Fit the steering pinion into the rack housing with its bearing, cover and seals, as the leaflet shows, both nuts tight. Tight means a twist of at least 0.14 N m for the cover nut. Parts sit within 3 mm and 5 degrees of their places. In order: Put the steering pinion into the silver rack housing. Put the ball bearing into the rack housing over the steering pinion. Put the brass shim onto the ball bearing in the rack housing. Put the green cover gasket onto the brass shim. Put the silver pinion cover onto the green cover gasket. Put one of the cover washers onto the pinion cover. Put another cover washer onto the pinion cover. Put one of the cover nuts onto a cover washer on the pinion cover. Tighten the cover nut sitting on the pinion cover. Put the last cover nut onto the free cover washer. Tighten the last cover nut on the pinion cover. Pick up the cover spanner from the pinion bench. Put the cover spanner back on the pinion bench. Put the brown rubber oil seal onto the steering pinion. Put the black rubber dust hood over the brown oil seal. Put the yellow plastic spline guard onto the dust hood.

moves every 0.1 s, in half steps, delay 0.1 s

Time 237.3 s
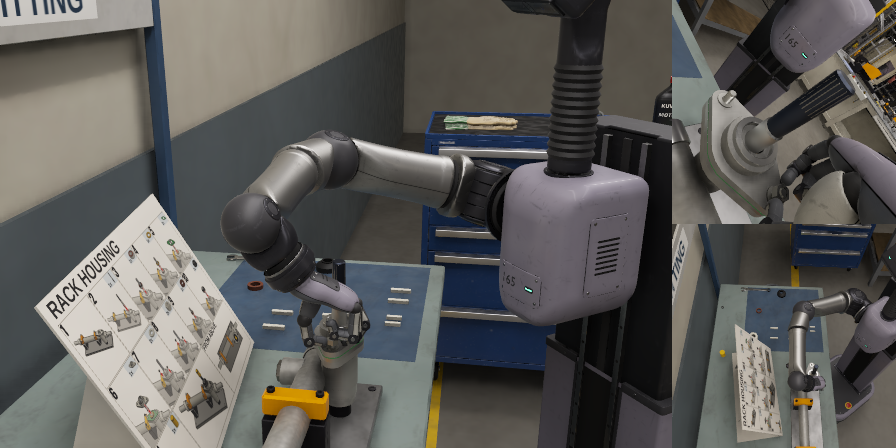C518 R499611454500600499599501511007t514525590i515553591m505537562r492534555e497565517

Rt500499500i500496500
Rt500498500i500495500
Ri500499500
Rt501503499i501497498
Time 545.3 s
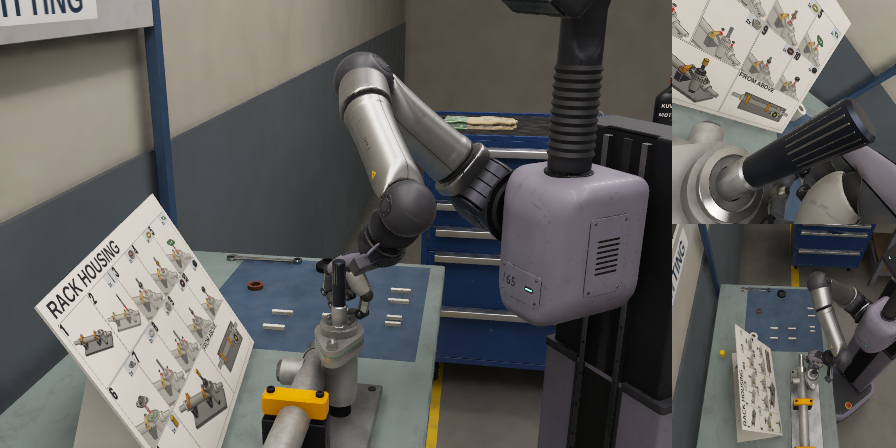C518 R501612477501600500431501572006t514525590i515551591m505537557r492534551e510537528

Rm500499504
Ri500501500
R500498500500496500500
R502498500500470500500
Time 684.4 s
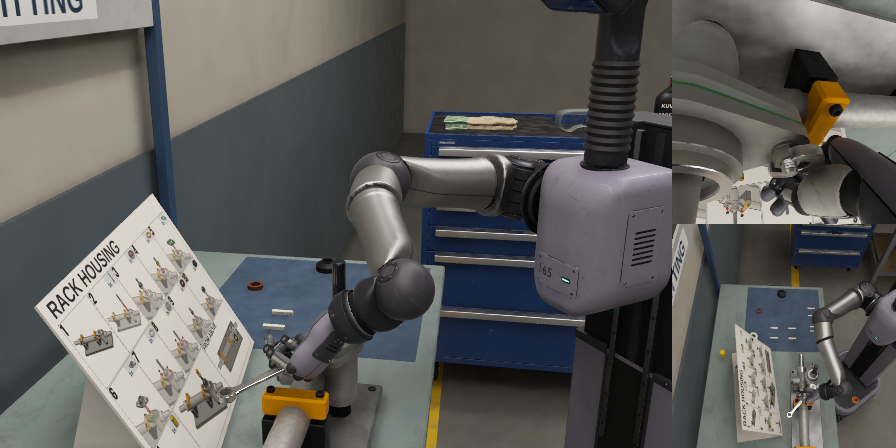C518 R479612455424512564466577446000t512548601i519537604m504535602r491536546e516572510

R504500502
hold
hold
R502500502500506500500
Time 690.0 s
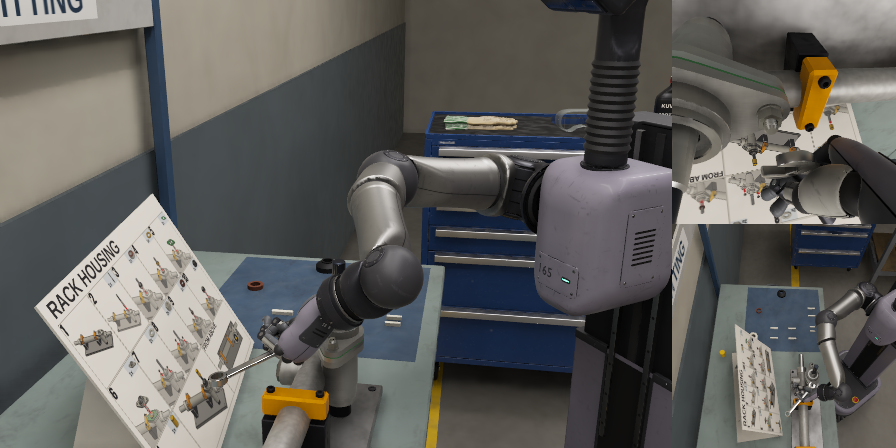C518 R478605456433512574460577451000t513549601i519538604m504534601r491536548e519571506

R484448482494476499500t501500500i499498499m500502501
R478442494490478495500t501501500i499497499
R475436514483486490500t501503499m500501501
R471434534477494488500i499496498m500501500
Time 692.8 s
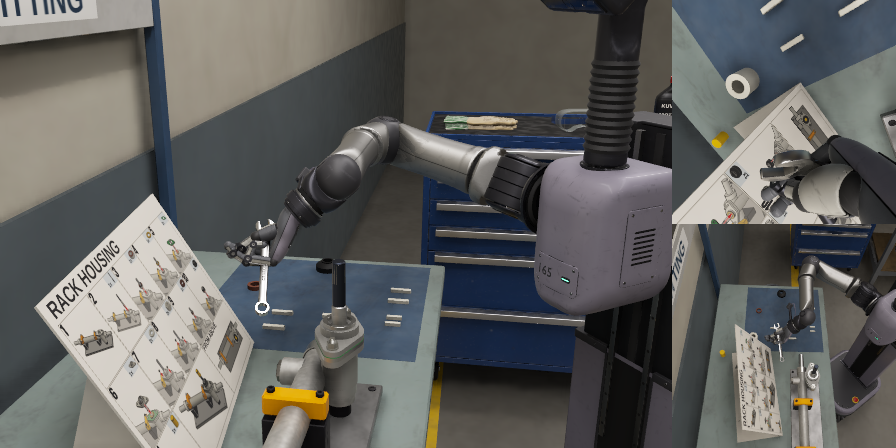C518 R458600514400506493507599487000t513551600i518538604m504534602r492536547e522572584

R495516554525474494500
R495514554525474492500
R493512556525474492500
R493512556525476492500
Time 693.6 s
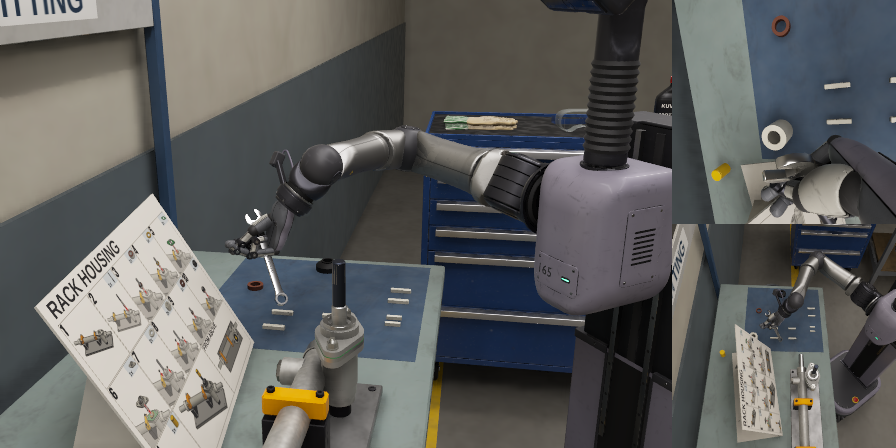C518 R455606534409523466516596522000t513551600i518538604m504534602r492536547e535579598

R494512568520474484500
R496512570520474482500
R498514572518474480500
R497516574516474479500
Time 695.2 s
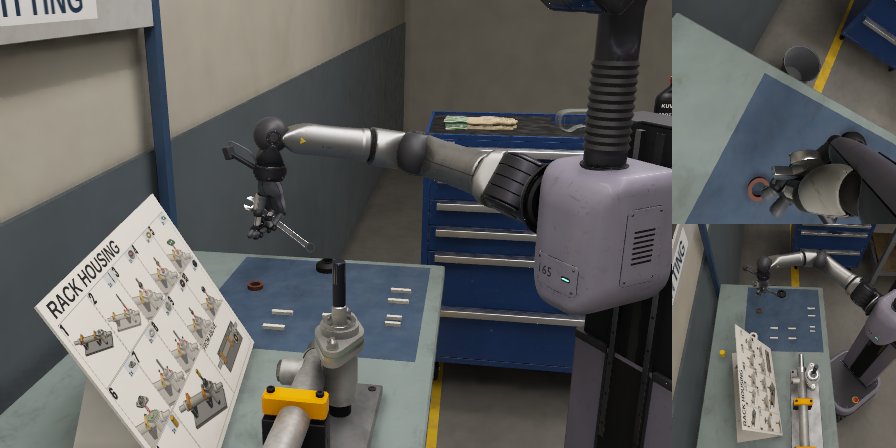C518 R458620590461576447542565563000t513551600i518538604m504534602r492536547e540582602

R507516575506508482500
R512516571503512484500
R516516564501512488500
R519514558501512490500
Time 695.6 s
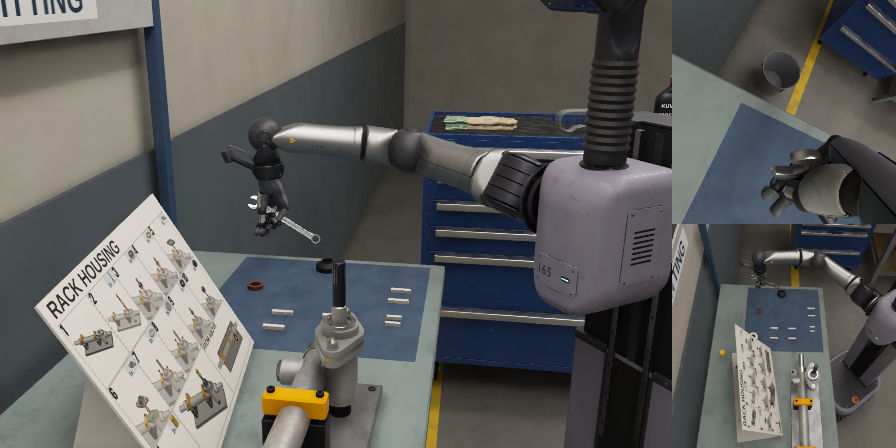C518 R459624604468581451553558562000t513551600i518538604m504534602r492536547e537580599

R518514550501512494500
R514510541501510494500
R511506531500508496500
R508502523500506496500
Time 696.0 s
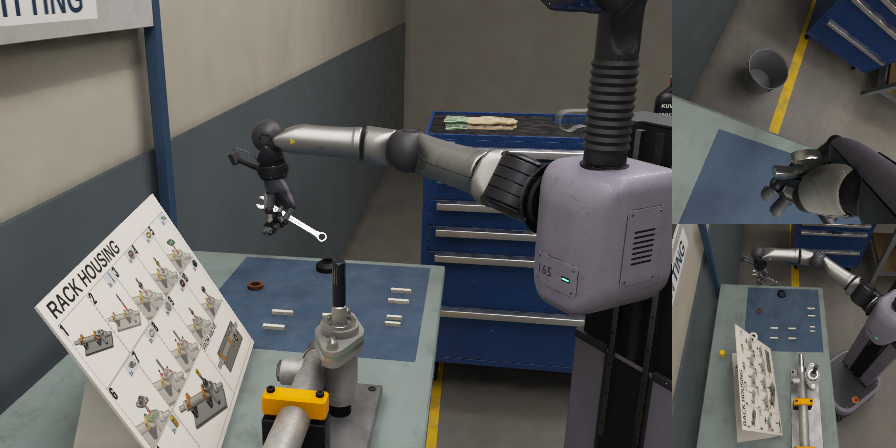C518 R462626614469582452559556558000t513551600i518538604m504534602r492536547e536580599

R505500512
hold
hold
hold
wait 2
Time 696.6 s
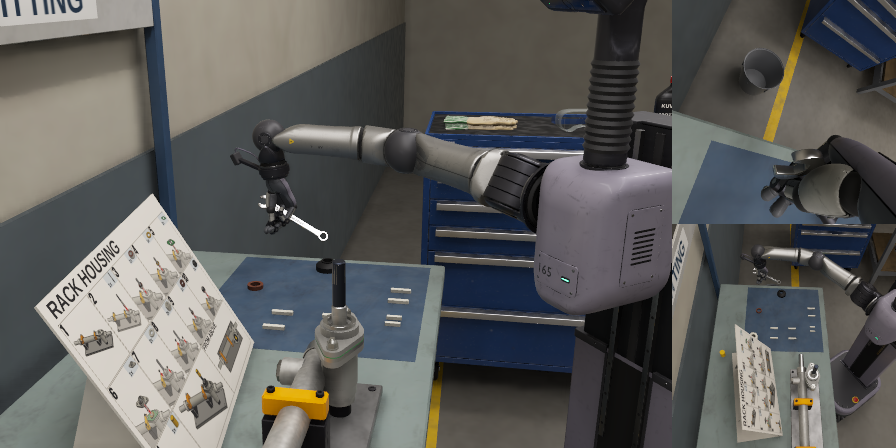C518 R463627616469583453561555557000t513551600i518538604m504534602r492536547e535580598

R500498496
hold
hold
hold
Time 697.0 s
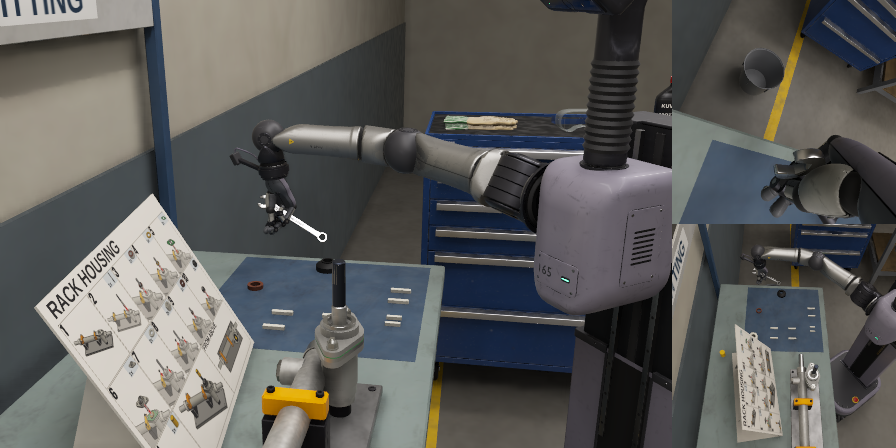C518 R462627616469583453561555557000t513551600i518538604m504534602r492536547e535580598

B501500500
B510500500
B525500500
B537500500
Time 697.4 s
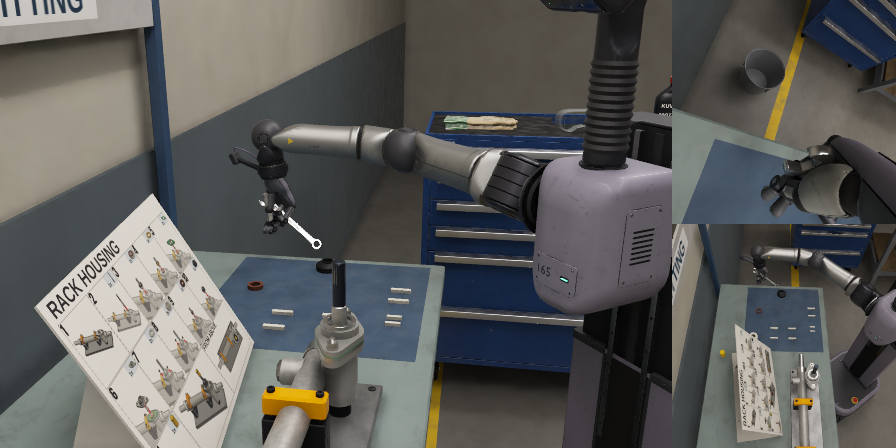C518 R461626615468582453561556556000t513551600i518538604m504534602r492536547e533580597

B539500500
B531500500
B515500500
hold
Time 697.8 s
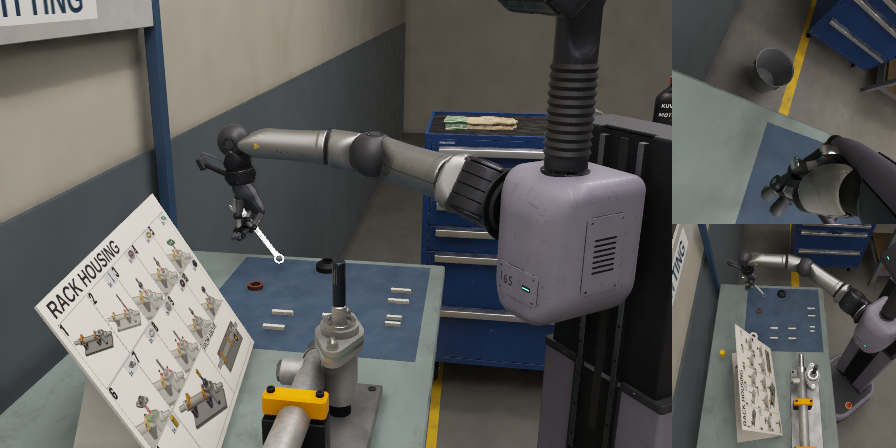C518 R445628608469583453561555557000t513551600i518538604m504534602r492536547e519580591

hold
hold
hold
hold
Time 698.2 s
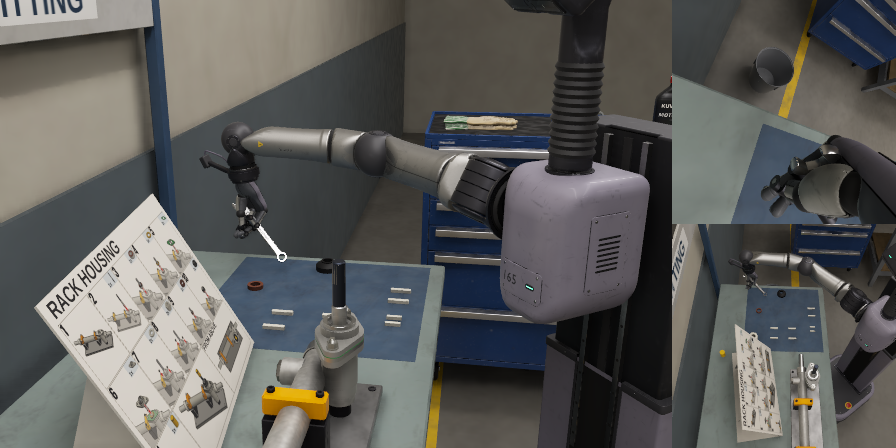C518 R447627609468582453561555557000t513551600i518538604m504534602r492536547e519580590

hold
hold
hold
hold
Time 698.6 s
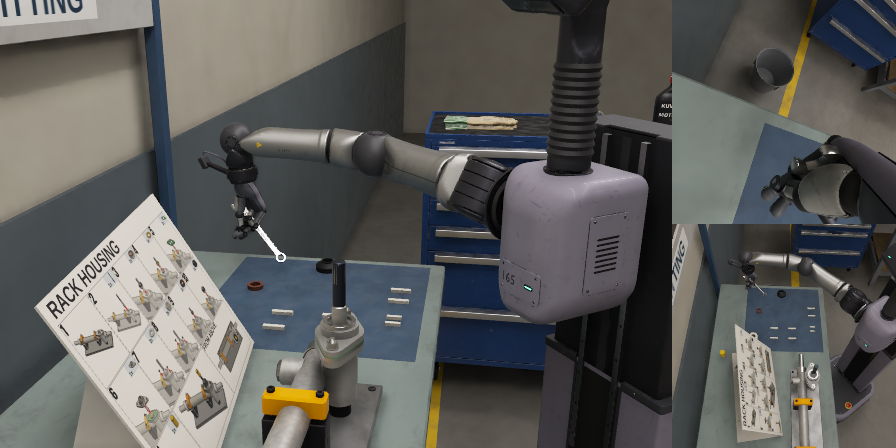C518 R447627609469583453561555557000t513551600i518538604m504534602r492536547e519580590

R504502500
R510504505498498498500
R513510509496496496500
R513514513496496496500
R515518515494496495500
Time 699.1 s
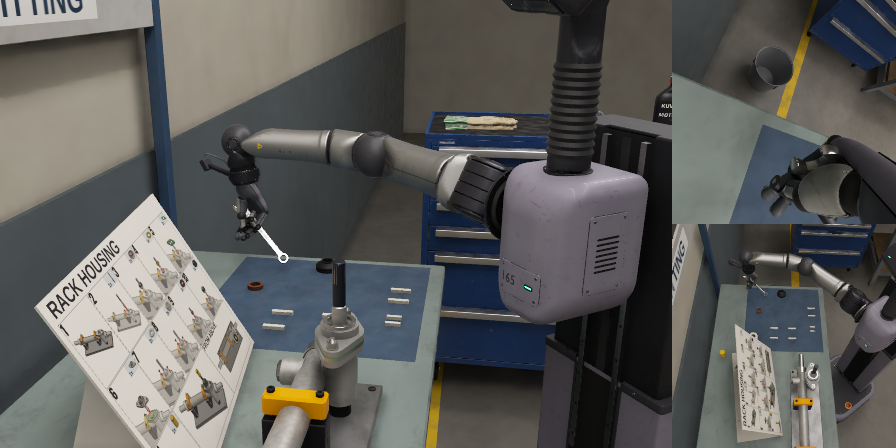C518 R448629610471582452561555557000t513551600i518538604m504534602r492536547e519580590

R517518516494494495500
R521518516494494495500
R521518516494494495500
R519516514494494495500
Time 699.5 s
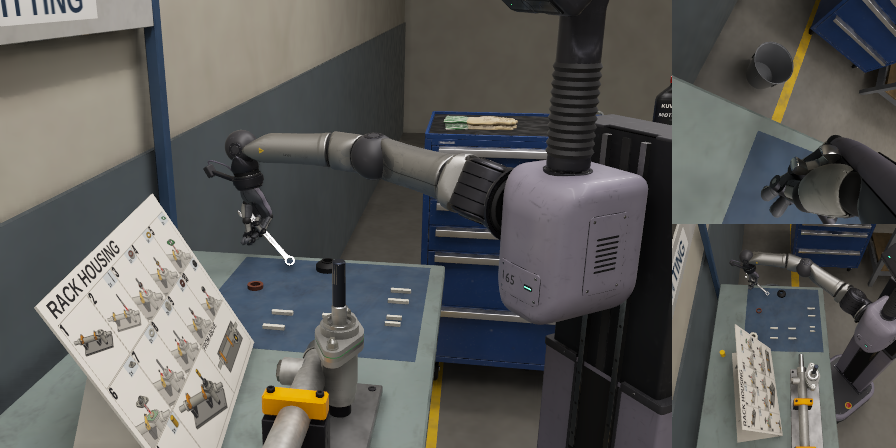C518 R451632613474581448561556557000t513551600i518538604m504534602r492536547e518581590

R517512512496496496500
R513508509498496496500
R510506505
R504508500498498498500
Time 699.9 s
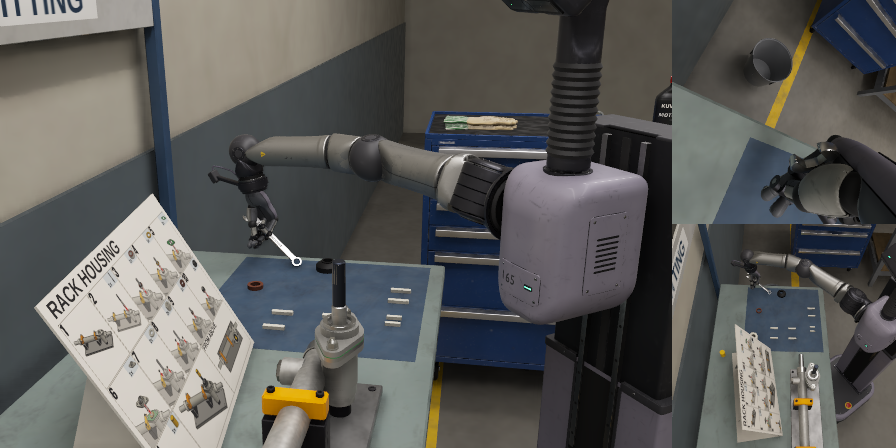C518 R454635615478581445561555557000t513551600i518538604m504534602r492536547e517581589

R502508496
R499506494
R497504492r500501500
R493504491
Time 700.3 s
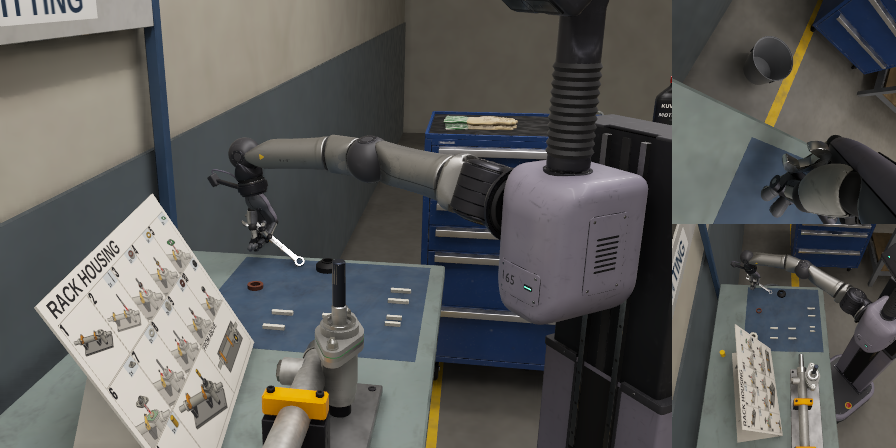C518 R453637615479580444561555557000t513551600i518538604m504534602r492536547e516582588

R491504489
R491506487
R493506487
R495506490
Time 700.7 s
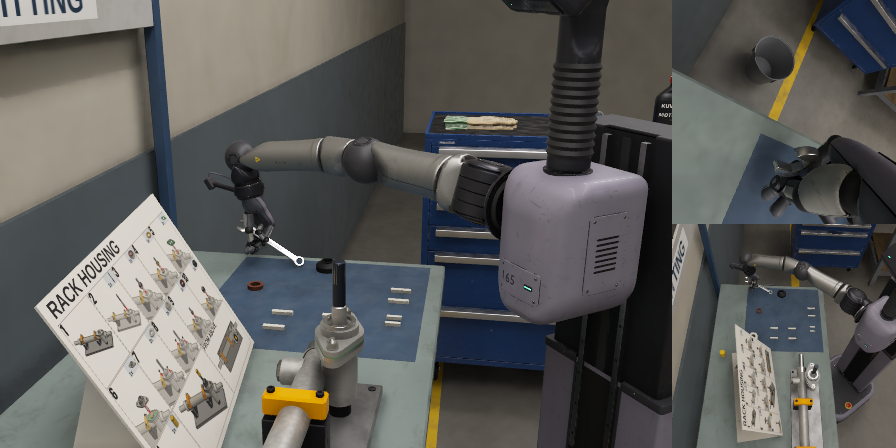C518 R452638613479580444561555557000t513551600i518538604m504534602r492536547e514582586

R495506490
R495506490
R495506490
R495504491
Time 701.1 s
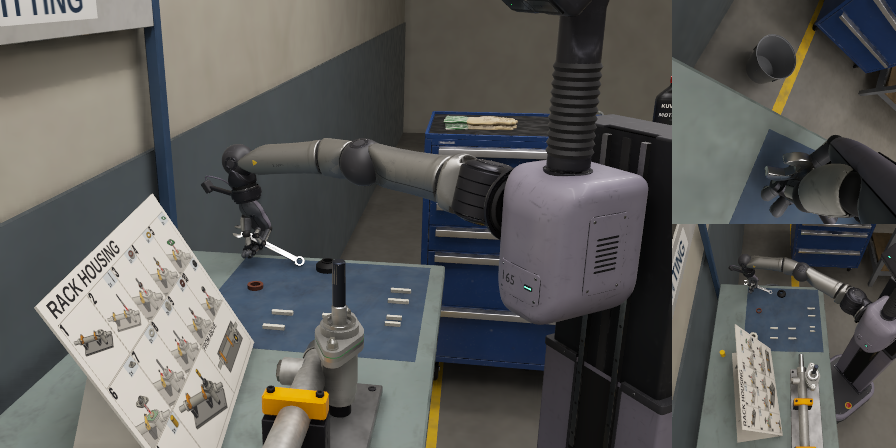C518 R450639612479580444561555557000t513551600i518538604m504534602r492536547e513582585

hold
hold
R502498496
R502498496
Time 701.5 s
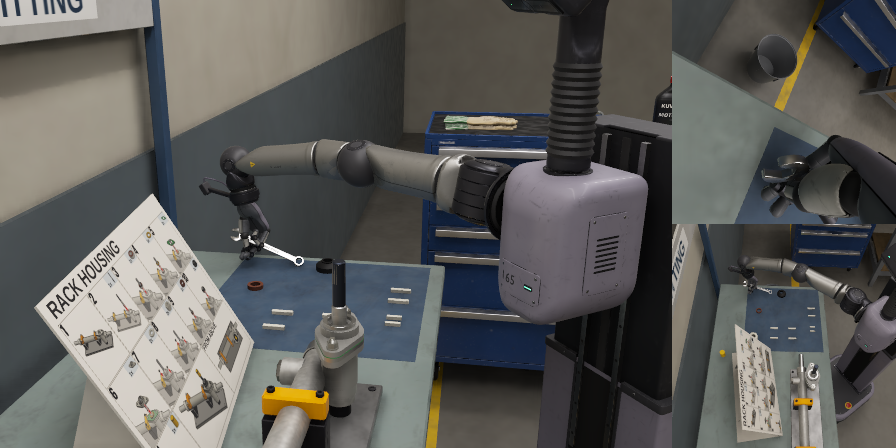C518 R449640611479580444561555557000t513551600i518538604m504534602r492536547e512583584

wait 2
Rt501501500i499496498m500501500r500500501
Rt501492503i501504501m501507502r500500502
Rt500482504i501505500m501514503r500497505
Rt501480504i502511502m501514504r500497506
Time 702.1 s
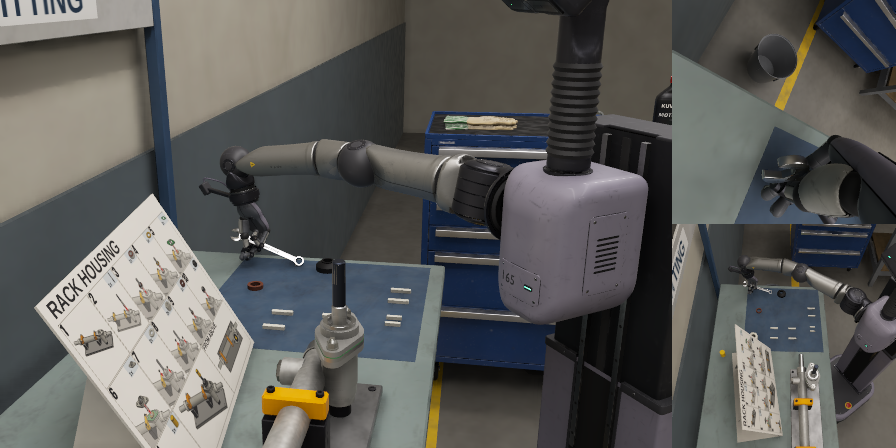C518 R449640611479580444561555557000t512550601i519539604m504534601r492536547e512583584

Rt500479504i502512501m501517505r500498507
Ri502513503m501519507r500500505
Rt499481506m501522508r500501504
Rm501524510
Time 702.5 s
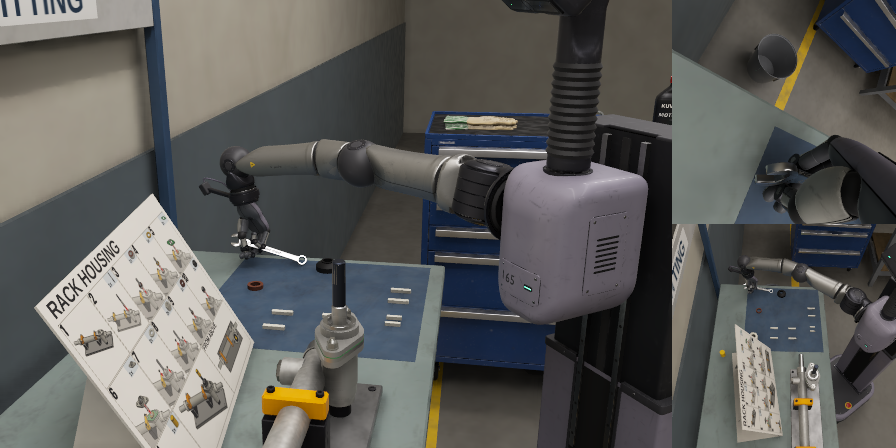C518 R449640611479580444561555557000t513548598i518536600m504537598r492533555e512583584

Rt499479507i502516505m502529510
R502496496i503516505m502531510
Rt499477506i503519505m501525505
R501496494t501477506i502518506m500498499r500500499
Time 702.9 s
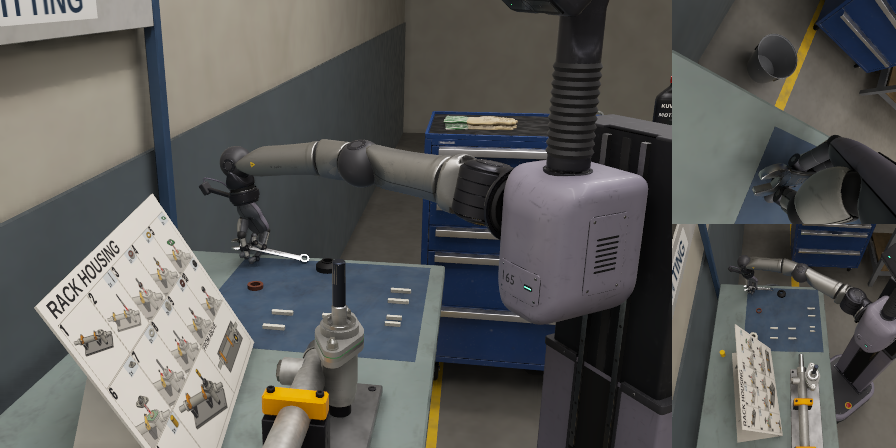C518 R449640611479580444561555557000t512545599i517536599m506561607r492534557e512583584

R501496494t502488502i501510502m499490498
Rt500496501i500505501m499489498
Ri500502500m500493498
Ri500499500m500497499
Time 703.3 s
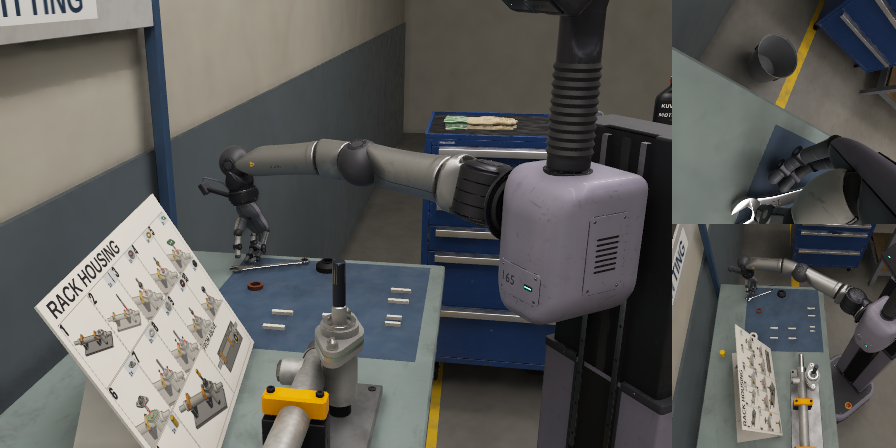C518 R449640610479580444561555557021t513523604i520556606m505558606r492534556e512583584

Rm500499500
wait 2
R502488496
R503478494502500500500
R503476492508494503500
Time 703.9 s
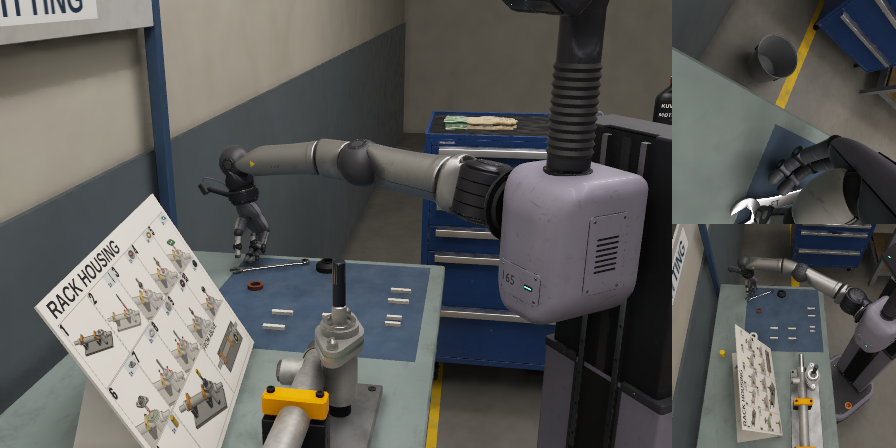C518 R449639610479580444561555557019t512523605i520555606m505555605r492534556e512582584

R505482490513488507500t500499500i500501500m500501500
R505490490521480510500
R505496490527476514500m500502500
R505498488529472515500m500501500
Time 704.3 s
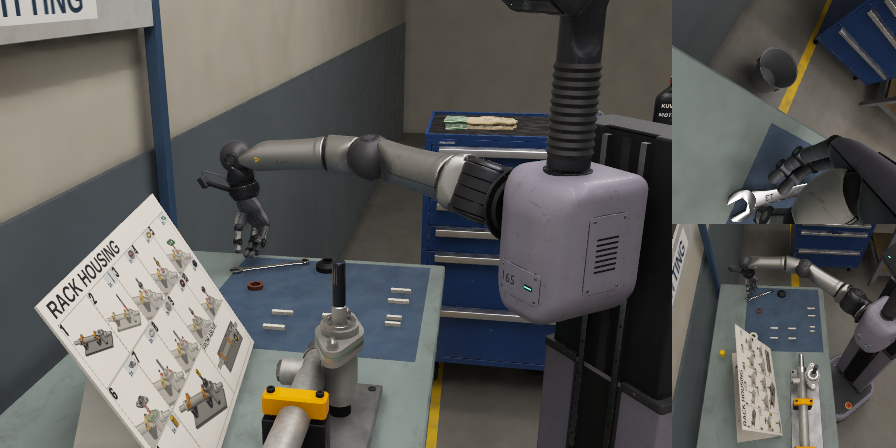C518 R449636609480584449555553565020t512523605i520556606m505556605r492534556e518581590

R505500488531472515500t500499500i500501500m500501500
R505500490531472515500
R505500490531472515500t500499500i500501500m500501500
R507500491529472515500
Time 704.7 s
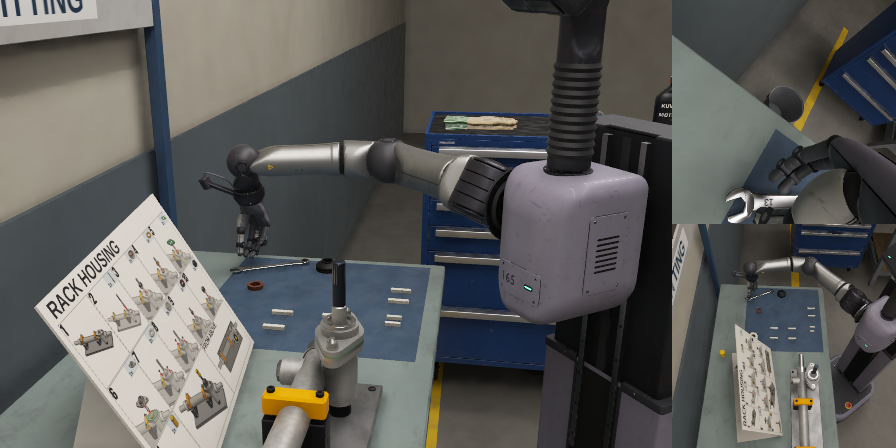C518 R450636608480590462537543582022t512522605i520557606m505557605r492534556e527585596

R507500491529474515500t500499500i500501500m500501500
R507500491529474515500
R505500490531472515500t500498500i500502500m500501500
R505502490531472515500
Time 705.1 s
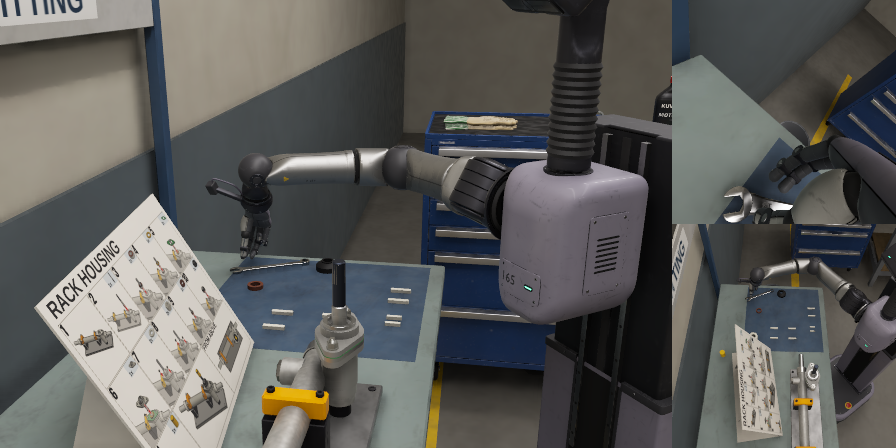C518 R451637607476594476519529594024t512521605i520558606m505558605r492534556e534589599

R505502490529472515500m500501500
R507502491527476512500
R505500490525478512500m500501500
R505500492519482510500
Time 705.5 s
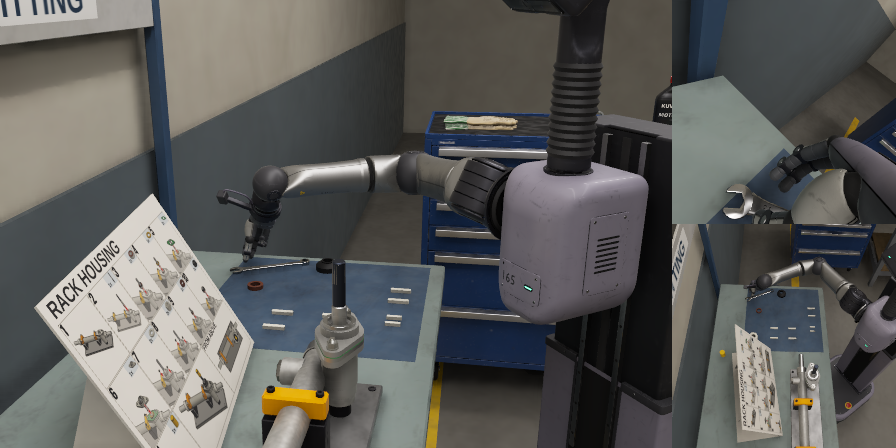C518 R451637606471595489500511599027t512520605i520559606m505559605r492534556e540592601

R505500494513486507500
R502500496508492505500
hold
hold
